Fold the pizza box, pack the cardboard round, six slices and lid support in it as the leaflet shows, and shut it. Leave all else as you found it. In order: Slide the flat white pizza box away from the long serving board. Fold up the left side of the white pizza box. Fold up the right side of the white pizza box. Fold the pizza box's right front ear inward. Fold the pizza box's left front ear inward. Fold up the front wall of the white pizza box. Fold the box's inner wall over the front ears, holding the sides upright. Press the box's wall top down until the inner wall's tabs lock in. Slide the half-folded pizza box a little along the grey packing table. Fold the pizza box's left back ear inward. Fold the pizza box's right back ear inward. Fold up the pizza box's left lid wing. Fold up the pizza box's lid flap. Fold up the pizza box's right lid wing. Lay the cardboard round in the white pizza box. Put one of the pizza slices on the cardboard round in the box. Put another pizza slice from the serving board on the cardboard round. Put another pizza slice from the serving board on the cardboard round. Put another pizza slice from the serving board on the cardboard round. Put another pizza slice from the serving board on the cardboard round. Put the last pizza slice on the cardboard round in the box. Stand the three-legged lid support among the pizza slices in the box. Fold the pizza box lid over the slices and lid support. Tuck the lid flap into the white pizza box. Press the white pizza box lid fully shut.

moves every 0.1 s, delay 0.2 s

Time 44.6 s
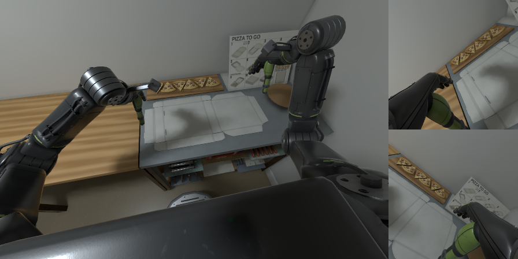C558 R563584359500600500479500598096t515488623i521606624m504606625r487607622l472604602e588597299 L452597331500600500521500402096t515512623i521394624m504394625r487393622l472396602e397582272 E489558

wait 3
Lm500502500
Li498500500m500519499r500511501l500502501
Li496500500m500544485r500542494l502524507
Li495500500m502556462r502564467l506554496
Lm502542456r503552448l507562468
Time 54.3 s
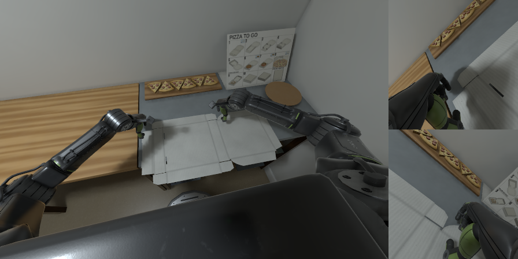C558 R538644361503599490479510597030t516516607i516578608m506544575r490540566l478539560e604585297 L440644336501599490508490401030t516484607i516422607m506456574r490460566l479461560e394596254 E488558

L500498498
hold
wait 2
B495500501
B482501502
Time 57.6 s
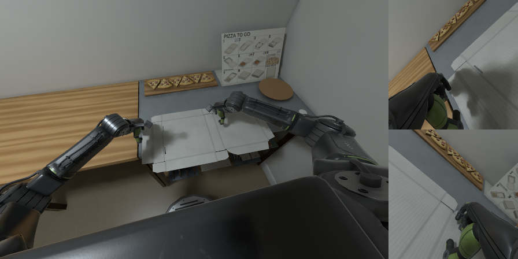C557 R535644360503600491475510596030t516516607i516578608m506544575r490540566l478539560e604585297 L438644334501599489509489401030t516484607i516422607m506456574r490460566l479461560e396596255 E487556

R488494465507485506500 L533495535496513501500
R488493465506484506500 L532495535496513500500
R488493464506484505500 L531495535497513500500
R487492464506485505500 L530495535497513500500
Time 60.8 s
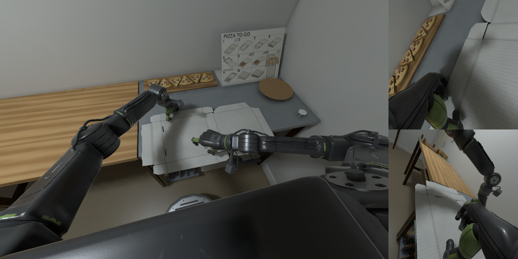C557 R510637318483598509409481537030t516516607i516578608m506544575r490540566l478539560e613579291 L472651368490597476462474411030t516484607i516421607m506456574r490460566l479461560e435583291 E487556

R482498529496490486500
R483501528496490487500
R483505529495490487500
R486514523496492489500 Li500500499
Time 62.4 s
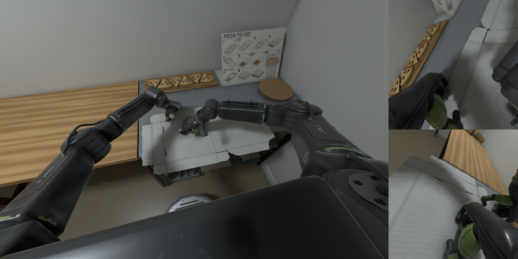C557 R498652338511599499401511514028t516516607i517574604m506544575r490540566l478539560e586582312 L472648366493599485462483409032t516484607i515418609m506456574r490460566l479461560e426585287 E487556

Ri498511507 L504489483507501496500i501507497
Ri498511506 L504492482505500497500i501508497
Ri497512506 L504496480
Ri497513506 L504499480500501500500i501508497e490501494
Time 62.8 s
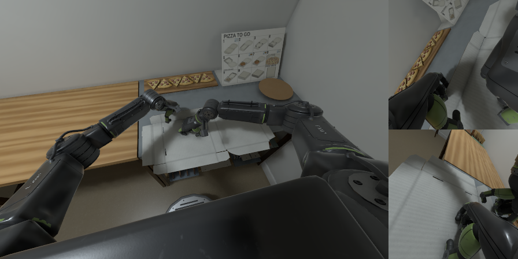C557 R499652338510599499401510514028t516516607i517575606m506544575r490540566l478539560e586582312 L474644360497600494461493408032t516484607i515419608m506456574r490460566l479461560e417588282 E487556

L505503480499501500500
Ri497514506 L504506481498501500500i501509497
Ri497515506 L503508483
L502508487498501501500i501509498
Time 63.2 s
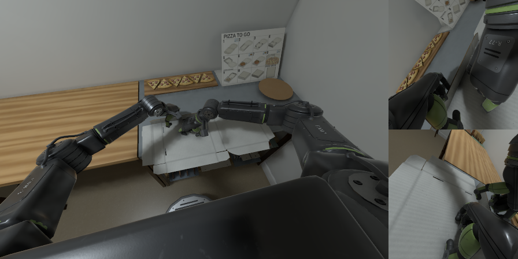C557 R499652338510599499401510513028t516516607i516575606m506544575r490540566l478539560e585582312 L475644354497600494461494408031t516484607i516420607m506456574r490460566l479461560e413589279 E487556

L500508490497500502500i501507499
Ri497515505 L500507492
Ri497516505 Li501506500
L498502498
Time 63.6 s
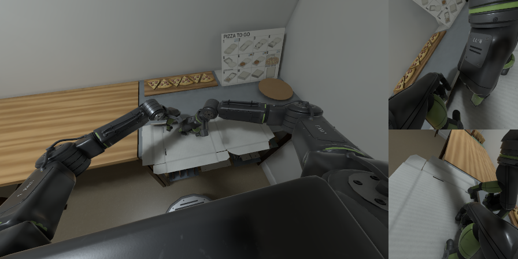C557 R499652339510599499401511513029t516516607i516576606m506544575r490540566l478539560e585582312 L476645351496600493462492408030t516484607i516422606m506456574r490460566l479461560e413590279 E487556

L496494507499501500500i501506501
Ri497517505 L494489518
L492488527
L493486524i500501500
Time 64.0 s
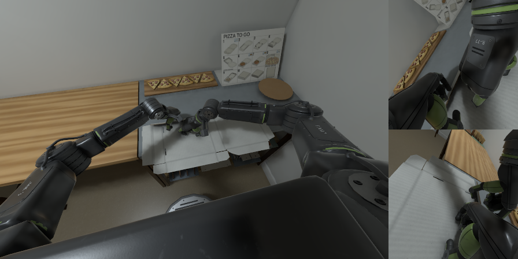C557 R499652339511599499401511513029t516516607i516577606m506544575r490540566l478539560e585582312 L475643354497600492461492408028t516484607i517426607m506456574r490460566l479461560e414588281 E487556

L496479513i499499500
L498480504i499497500
Ri497517505 L498490500i499495501
L498497500
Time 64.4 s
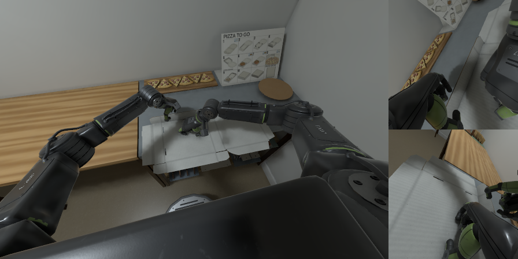C557 R499652339510599499401511513029t516516607i516577606m506544575r490540566l478539560e585582312 L473635362496600492461491408028t516484607i516426607m506456574r490460566l479461560e416583285 E487556

hold
Li500499500
hold
hold
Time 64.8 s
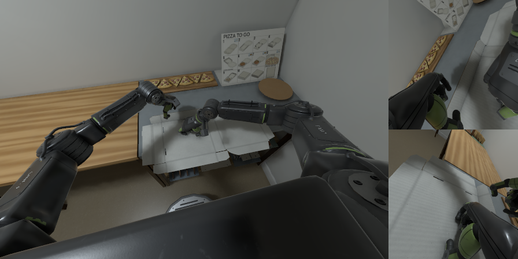C557 R499652339511599499401511513029t516516607i516577606m506544575r490540566l478539560e585582312 L473634362496600492461491408030t516484607i516422608m506456574r490460566l479461560e416583285 E487556

Ri497517505 L499500500
hold
Ri497518505
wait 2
R502506498 L488499483505506497500
R502501498 L477499467509512494500
R500496498 L472499461510514493500e449505459
R500494498500501497500 L475497461509514493500
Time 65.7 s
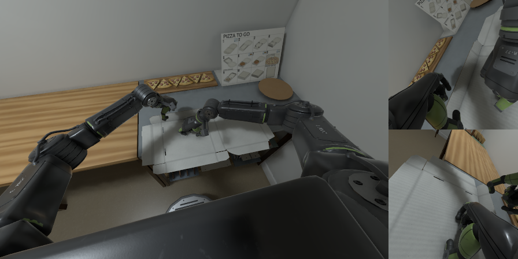C557 R499651338511599499402511513032t516516607i515582608m506544575r490540566l478539560e585581312 L468634355500600499453499412030t516484607i516422608m506456574r490460566l479461560e406585277 E487556

R501491501i499506501 L481497459509514493500
R502488504500502498500i499500500 L490497456509514492500
R504488507499503498500i502489498 L502498452508513493500
R505490510499504498500i502487497 L515499451507511494500
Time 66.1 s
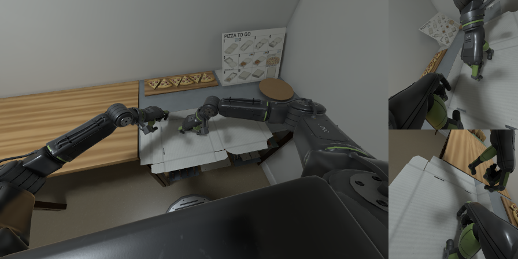C557 R500647339514599498402514515037t516516607i514593611m506544575r490540566l478539560e587579312 L462633337512599512436517425030t516484607i516422608m506456574r490460566l479461560e390585257 E487556

R505493512500504499500i502489497 L527501455505509494500
R505496512500504499500i501494498 L535502458503508495500
R505500510500503499500e497496503 L537502459503508496500
R504504508500503499500 L537501459503507496500
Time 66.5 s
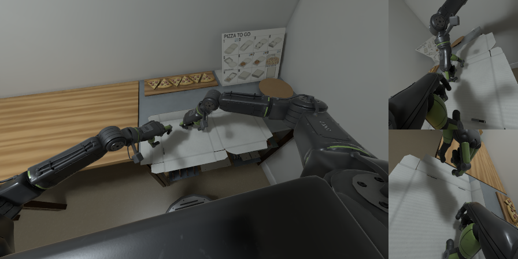C557 R502645345516599496404516521030t516516607i516579608m506544575r490540566l478539560e586577314 L475634316523595519427530438030t516484607i516422608m506456574r490460566l479461560e386589246 E487556

R502506504 L537500460503507495500
R500507500 L537502461503507495500
R500508499 L533510463503506496500
R500509499 L528518468503505497500
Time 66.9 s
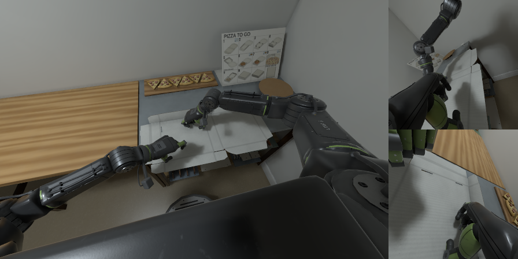C557 R503647346517599496404517523030t516516607i516578607m506544575r490540566l478539560e585578314 L489634301530593521424537447030t516484607i516422608m506456574r490460566l479461560e390598240 E487556

R500512499 L518529481502503498500
R500513499 L509538494
R501511499 L502537504500501499500
R502512499 L499531510
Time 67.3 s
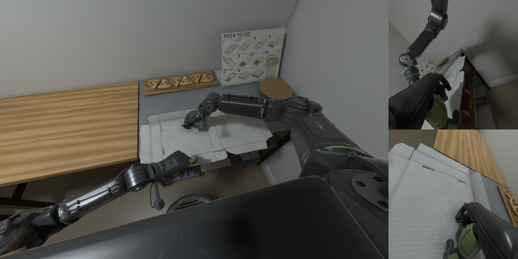C557 R502652347516599496404516523029t516516607i516577606m506544575r490540566l478539560e584580314 L498647293534591522422541452030t516484607i516422608m506456574r490460566l479461560e396606235 E487556

R503511498i499503504 L496517518500500500500
Ri499505505 L495504522
Ri498507506 L496493514
Ri498507506 L498486505
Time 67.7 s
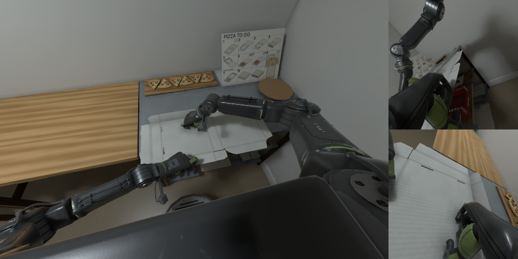C557 R502652348514599497404514524028t516516607i517575605m506544575r490540566l478539560e584581314 L496655300535591521422541452031t518485607i516422608m506456574r490460566l479461560e397605241 E487556

Ri498508506 L500483502t497499500
Ri498509506 L500484503t496499500
L499483505
Ri498510506 L498481508t496498499
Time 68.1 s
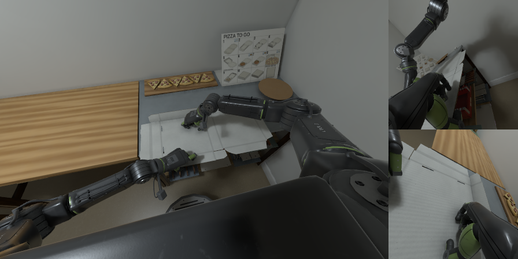C557 R502652348513599497404514524028t516516607i516575606m506544575r490540566l478539560e584581314 L496650301535591522423541451031t518486608i516422608m506456574r490460566l479461560e396604241 E487556

L499480511t495497498
Ri498511506 L499481514
Ri498511505 L498484517t494496498
Ri498512505 L497487519
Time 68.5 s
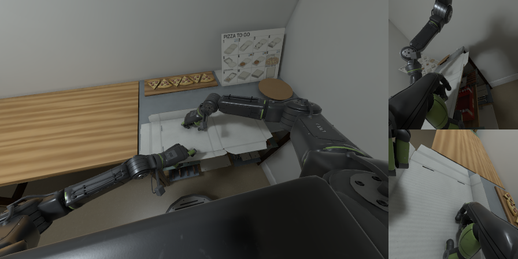C557 R502652349513599497404514524029t516516607i516576607m506544575r490540566l478539560e584580314 L495644304535591522423541451032t518486608i516422608m506456574r490460566l479461560e395602245 E487556

L497492521
Ri498512505 L497496522t495497498
Ri498513505 L497500521
L496504520
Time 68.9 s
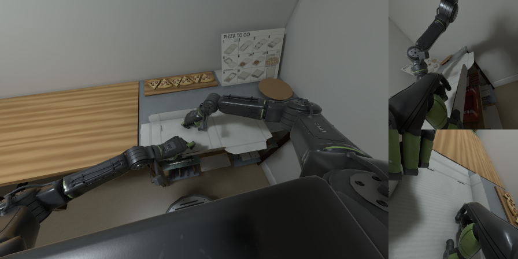C557 R502652349513599497404514524029t516516607i516576607m506544575r490540566l478539560e584580314 L494641312535591521423541451030t516484607i516422608m506456574r490460566l479461560e394598252 E487556

Ri498514505 L496506518t496499499
L497507515
L498506510
Ri498514505 L498504507t497501500
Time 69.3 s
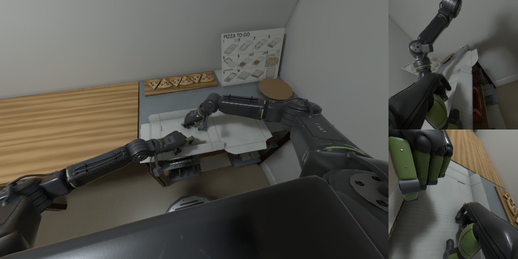C557 R502652348513599497404514524029t516516607i516577607m506544575r490540566l478539560e584580314 L493643318535591521423541451028t515483606i516422608m506456574r490460566l479461560e395595257 E487556

L499504506
L499503504t495501500
L501496495
L503488485
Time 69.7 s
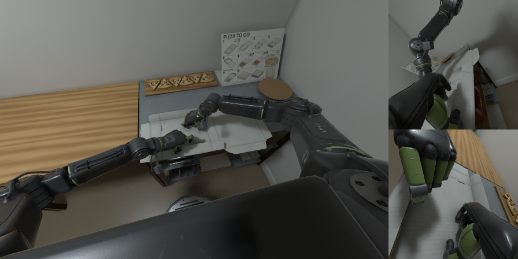C557 R502652349513599497404514524030t516516607i516578607m506544575r490540566l478539560e584580314 L493643319534591521423540451030t516484607i516422608m506456574r490460566l479461560e395595258 E487556

L504485476
L504487473
Ri498514505 L503487480t500501500
L502486489t502501500
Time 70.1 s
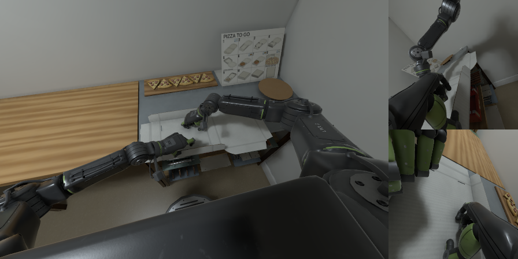C557 R502652348513599497404514524029t516516607i516577607m506544575r490540566l478539560e584580314 L494638309534591522422541452030t512484607i516422608m506456574r490460566l479461560e394598250 E487556

L500491496t503501500
Lt503500500
Ri498515505
hold
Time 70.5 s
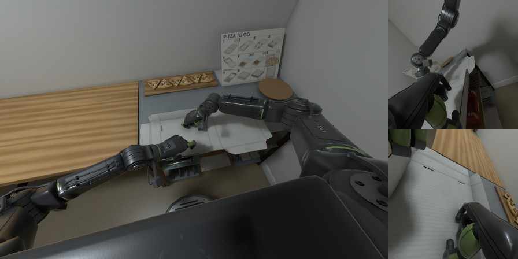C557 R502652348513599497404514524029t516516607i516577607m506544575r490540566l478539560e584580314 L495634307535591522422541452030t515485607i516422608m506456574r490460566l479461560e393598249 E487556

L497499499499500501500t500503505i499495508
L486497492496497505500t500508513i499485517
L473495486492495510500t497516516i499483516
L467495483490494512500t498513512e483480495
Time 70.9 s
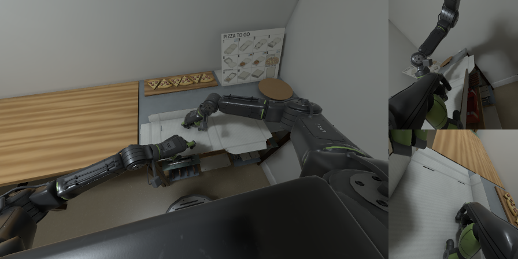C557 R502652348513599497404513524029t516516607i516577607m506544575r490540566l478539560e584580314 L491634304529594518422534448041t516490616i514411621m506456574r490460566l479461560e392597248 E487556

L466495482489494513500t501509505e483479496
L466495482489495513500
L466495482490495513500t502502500
L466495483490494513500t500501500
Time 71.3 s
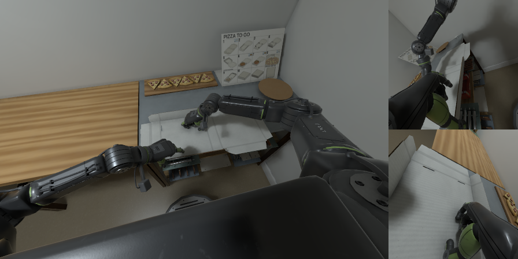C557 R502652348513599497404514524029t516516607i516577607m506544575r490540566l478539560e584580314 L475632296509599505422510438056t516501624i515404626m506456574r490460566l479461560e384589245 E487556

L466495484489494513500t499501500
L466495484489494513500
L468497485490495513500
Ri498516505 L474509489491496510500
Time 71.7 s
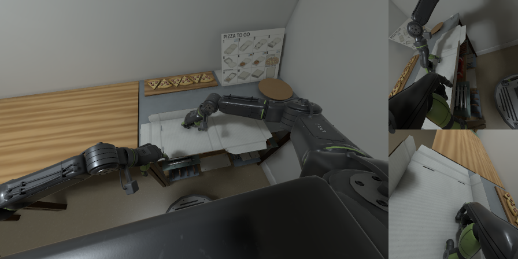C557 R502652348513599497404514524029t516516607i516577607m506544575r490540566l478539560e584580314 L461630288493599491428489431057t515502624i515404626m506456574r490460566l479461560e379581242 E487556

L482523492494497507500
L490533496497498504500
L495536502
L493524511
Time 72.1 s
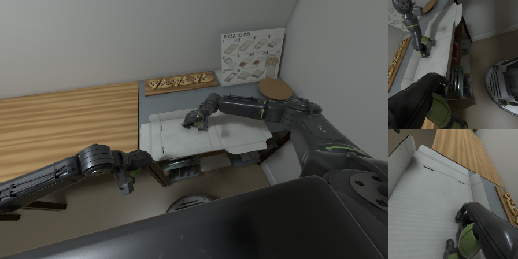C557 R502652348513599497404514524030t516516607i516577607m506544575r490540566l478539560e584580314 L453639284482597482434474430057t515502624i515404626m506456574r490460566l479461560e379581239 E487556

L489508520
L490496525
L495491526
L502489526
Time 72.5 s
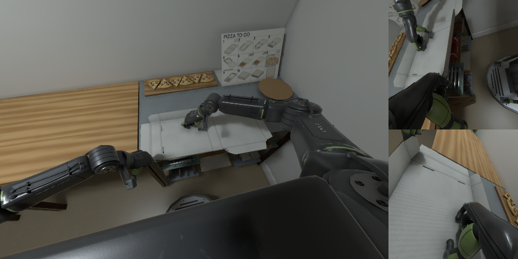C557 R502652348513599497404514524030t516516607i516577607m506544575r490540566l478539560e584580314 L449644291482597481434474430057t515502624i515404626m506456574r490460566l479461560e380582241 E487556

L509489524e508500523
L516492519
L520495515
L522499508i500499499
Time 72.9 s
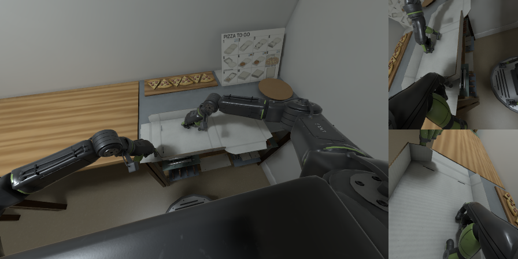C557 R502652348513599497404514524030t516516607i516577607m506544575r490540566l478539560e584580314 L452640301482597481434474430057t515502624i515405626m506456574r490460566l479461560e383582250 E487556

L523501503
L522503496
L519504492
L514504492i501499500
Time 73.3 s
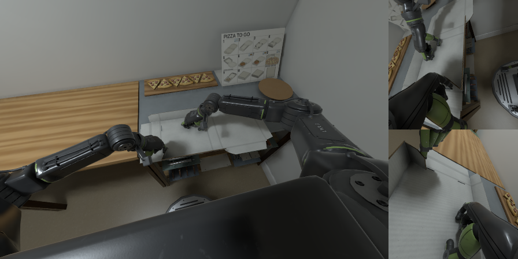C557 R502652348513599497404514524030t516516607i516577607m506544575r490540566l478539560e584580314 L463641302482597481434474430057t515502624i515404625m506456574r490460566l479461560e389587257 E487556

Ri498516505 L509503494
L504502496
hold
Ri498517505
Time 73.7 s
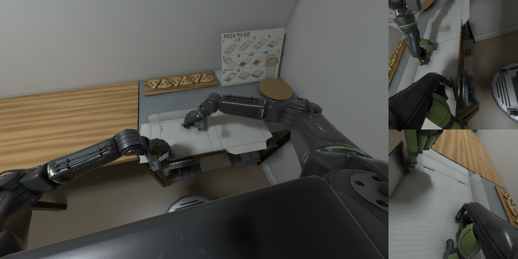C557 R502652348513599497404514524030t516516607i516577607m506544575r490540566l478539560e584580314 L467642300482597482434474429057t515502624i515404625m506456574r490460566l479461560e391589258 E487556

L498498500
L495493503
L491485507
L485473508
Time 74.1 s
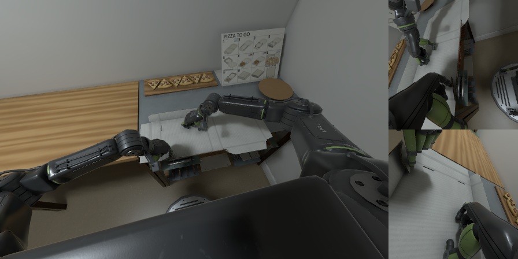C557 R502651348513599497404514524030t516516607i516578607m506544575r490540566l478539560e584580314 L466641301482597482434474430057t515502624i515403625m506456574r490460566l479461560e391588258 E487556

L480465511
L483475528503496498500i500501500
L489492545506492496500
L491500553507490496500e507499511
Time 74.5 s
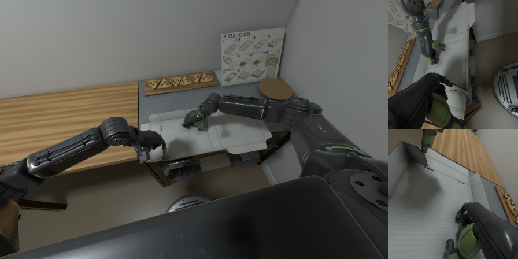C557 R502652348513599497404514524030t516516607i516578607m506544575r490540566l478539560e584580314 L459629308484597483435477427057t515502624i516404625m506456574r490460566l479461560e387582258 E487556

L491499554508490496500
L491498554508489496500
L491499553508489496500
L492499554509490495500
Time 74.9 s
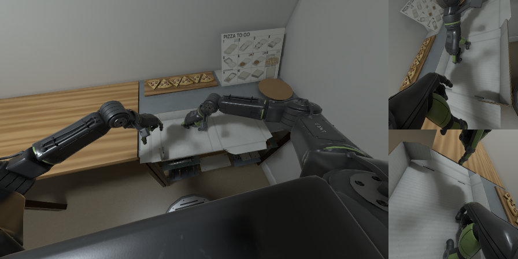C557 R502652348513599497404514524030t516516607i516578607m506544575r490540566l478539560e584580314 L455629334493599493448490415057t515502624i515404625m506456574r490460566l479461560e391582263 E487556

L492500554509490496500
L491500554509489496500
L491501553509489496500
L491501553509490496500e521500520
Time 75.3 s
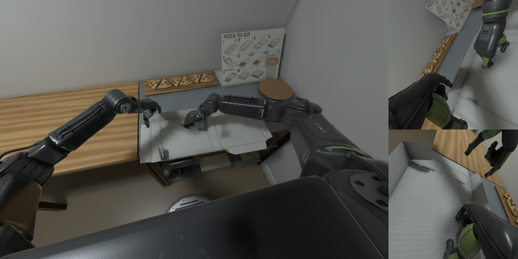C557 R502652348513599497404514524030t516516607i516578606m506544575r490540566l478539560e584580314 L452629355499600503460502408057t515502624i515404625m506456574r490460566l479461560e398584270 E487556

L492503552509490496500
L492513543507491497500
L493524530505494498500
L495536514504497499500
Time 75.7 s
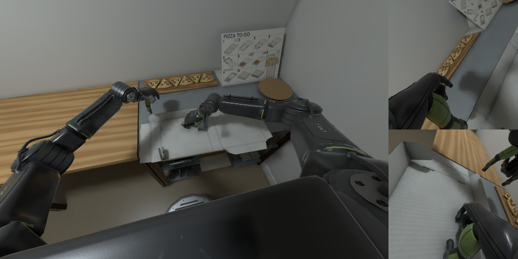C557 R502652348513599497404513523030t516516607i516578606m506544575r490540566l478539560e584580313 L448633379504599514475515404057t515502624i515404625m506456574r490460566l479461560e408585279 E487556

L497541501
L497529487
L497511477
L499498473
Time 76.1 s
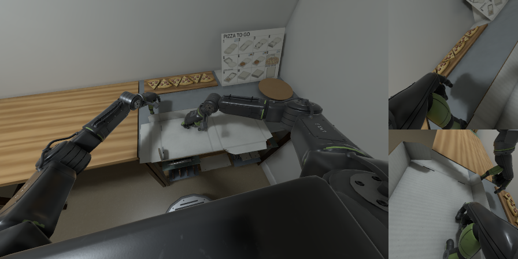C557 R502652348513599497404513523030t516516607i516578606m506544575r490540566l478539560e584580313 L447646379504598517477517404057t515502624i515404625m506456574r490460566l479461560e412591277 E487556

L504492474
L510491477
L516492481t501501500e494502493
L521494488
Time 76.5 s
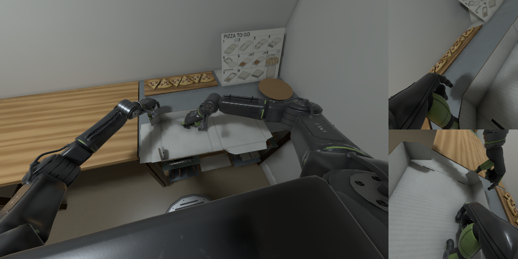C557 R502652348513599497404514524030t516516607i516578607m506544575r490540566l478539560e584580314 L450643367504598518477518404056t514502624i515404625m506456574r490460566l479461560e406594270 E487556

L523495495
L524498500t501501500
L524500505
L520502510
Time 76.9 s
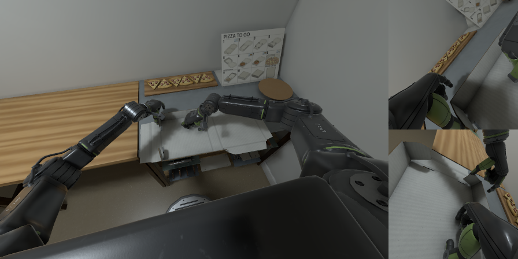C557 R502652348513599497404514524030t516516607i516578607m506544575r490540566l478539560e584580314 L459642366504598517477518404057t514503624i515404625m506456574r490460566l479461560e408595271 E487556

L515504513
L509504513t502499500
L505503510
L502501505
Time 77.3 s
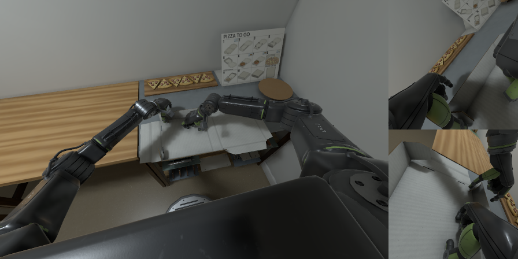C557 R502652348513599497404513523030t516516607i516578607m506544575r490540566l478539560e584580314 L465643371504598517477517404058t515504624i515404625m506456574r490460566l479461560e415596276 E487556

Lt501498500
hold
L498499499
L497493495
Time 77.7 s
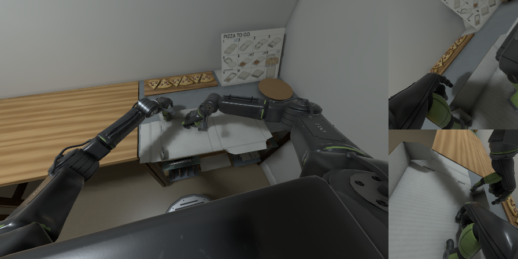C557 R502652348513599497404513523030t516516607i516578607m506544575r490540566l478539560e584580314 L466643372504598517477518404057t516503624i515404625m506456574r490460566l479461560e417595277 E487556

Ri497516505 L494485491
L487473488
L483465487t499499500
L488476491t499500500
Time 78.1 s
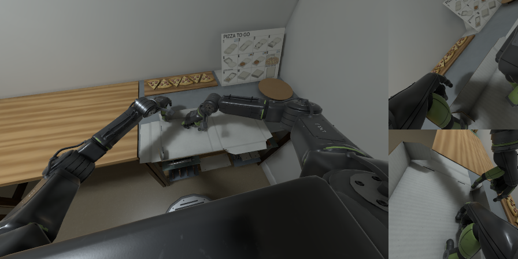C557 R502652348513599497404513523030t516516607i516578607m506544575r490540566l478539560e584580314 L463635368504598518477518404057t516502624i515404625m506456574r490460566l479461560e412594274 E487556

L496491497
hold
hold
hold
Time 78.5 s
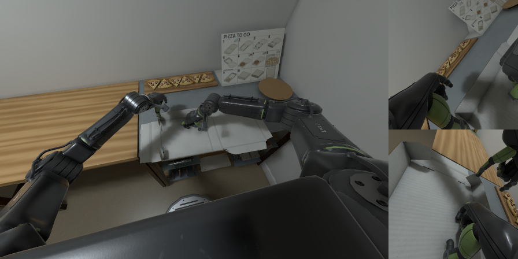C557 R502652348513599497404513523030t516516607i516578606m506544575r490540566l478539560e584580314 L461631366504598517477518404057t515502624i515404625m506456574r490460566l479461560e408592273 E487556

hold
hold
hold
L492501488500508499500t500493499i499509496e483494491
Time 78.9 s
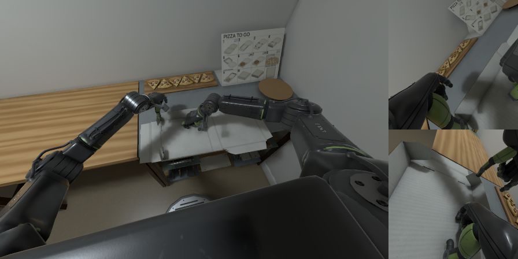C557 R502652348513599497404513523030t516516607i516578606m506544575r490540566l478539560e584580314 L461631366504598517477518404057t515502624i515404625m506456574r490460566l479461560e408592273 E487556

L485502476501515499500t500489494i499514488
L481501470502517498500t500486486i501515483
L484501469501518498500t501487488i501508493
L484501470501519498500t500488496i501509499m500500498r500500498l500500498
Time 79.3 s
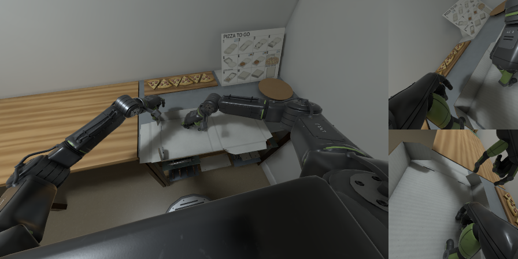C557 R502652348513599497404513523030t516516607i516578607m506544575r490540566l478539560e584580314 L457631358508598518461520410038t515491619i515419614m506456574r490460566l479461560e398590266 E487556

L484502471501519498500t500498495i500500497m500501500r500500499l500500499
L483503471501518498500t498501496m500500501r500500501
L484502471501518499500t500503494m500500501r500500501l500500501
L485502471501518499500
